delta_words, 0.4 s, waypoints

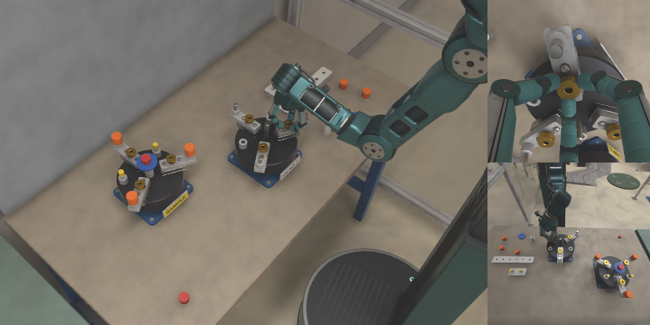R 140 1085 964, 0 100 0, -36 0 -93, 23, tips 0 -20 151, 17 10 152, -17 10 152. Camera 1221, 1 80 60, 100 -1 0

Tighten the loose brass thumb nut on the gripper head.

R up 1 cw 19 close 15t500507497i491495495m512494494
